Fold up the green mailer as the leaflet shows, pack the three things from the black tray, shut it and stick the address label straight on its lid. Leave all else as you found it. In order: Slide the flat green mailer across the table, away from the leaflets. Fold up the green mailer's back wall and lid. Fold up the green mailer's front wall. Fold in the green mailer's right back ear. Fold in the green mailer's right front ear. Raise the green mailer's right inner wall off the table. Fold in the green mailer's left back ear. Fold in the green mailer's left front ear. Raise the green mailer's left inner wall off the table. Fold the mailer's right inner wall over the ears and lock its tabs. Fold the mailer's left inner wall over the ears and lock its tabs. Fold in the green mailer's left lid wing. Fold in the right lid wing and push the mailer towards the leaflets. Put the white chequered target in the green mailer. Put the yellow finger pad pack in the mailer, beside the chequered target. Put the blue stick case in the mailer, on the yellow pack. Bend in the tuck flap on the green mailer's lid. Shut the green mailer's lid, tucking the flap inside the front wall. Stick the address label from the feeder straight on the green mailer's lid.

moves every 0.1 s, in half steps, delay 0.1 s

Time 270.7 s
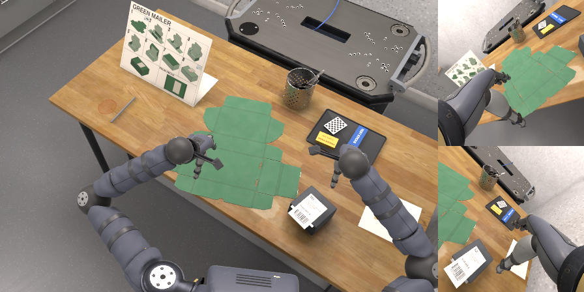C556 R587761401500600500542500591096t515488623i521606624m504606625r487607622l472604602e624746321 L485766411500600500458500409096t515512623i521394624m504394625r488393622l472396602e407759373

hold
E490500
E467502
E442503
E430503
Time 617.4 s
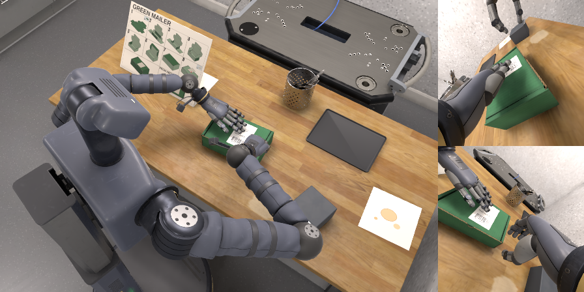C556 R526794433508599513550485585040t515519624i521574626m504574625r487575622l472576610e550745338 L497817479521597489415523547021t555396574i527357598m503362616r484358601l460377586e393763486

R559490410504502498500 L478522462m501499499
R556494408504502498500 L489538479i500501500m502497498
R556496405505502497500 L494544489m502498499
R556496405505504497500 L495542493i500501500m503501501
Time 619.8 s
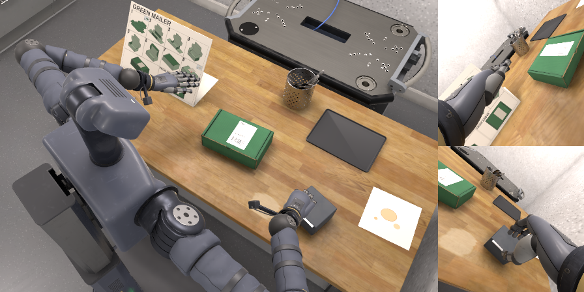C556 R556789383514597522553474581040t515519624i521574626m504574625r487575622l472576610e533720277 L456789494523597512414526457028t555396574i526359600m504346602r482355597l460377586e347723482

R500500500
hold
hold
R499498499 L499500499
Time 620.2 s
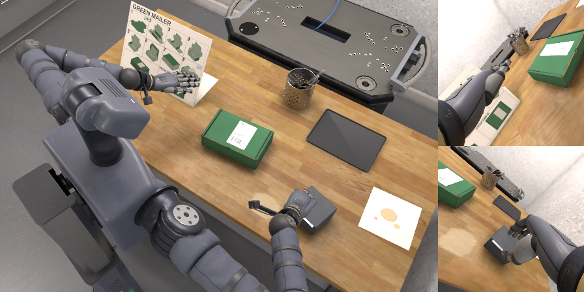C556 R556789383514597522553474581040t515519624i521574626m504574625r487575622l472576610e533720277 L456789494523597512414526457028t555396574i526359600m504346602r482355597l460377586e347723482

hold
hold
hold
hold
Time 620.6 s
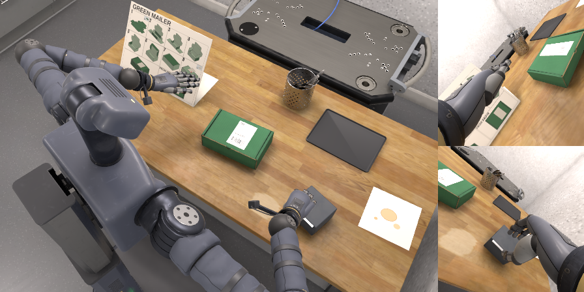C556 R556789382514597522553474581040t515519624i521574626m504574625r487575622l472576610e533720277 L455789494523597512414526457028t555396574i526359600m504346602r482355597l460377586e347723482

hold
hold
hold
hold
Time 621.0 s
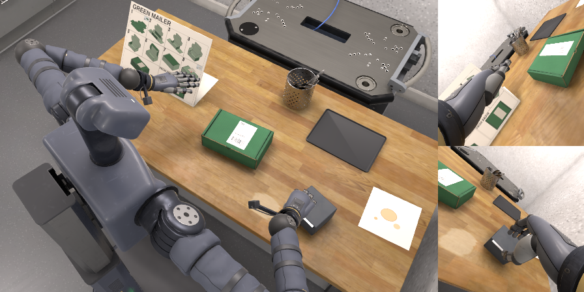C556 R556789382514597522553474581040t515519624i521574626m504574625r487575622l472576610e533720277 L455789494523597512414526457028t555396574i526359600m504346602r482355597l460377586e347723482

hold
hold
hold
hold
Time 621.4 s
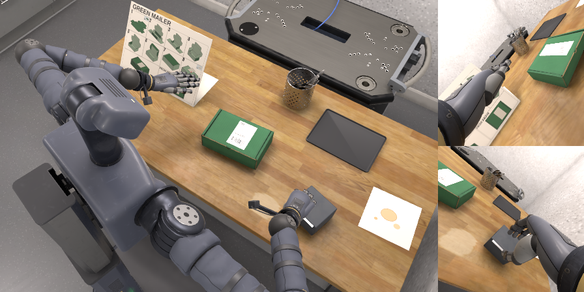C556 R556789382514597522553474581040t515519624i521574626m504574625r487575622l472576610e533720277 L455789494523597512414526457028t555396574i526359600m504346602r482355597l460377586e347723482

done
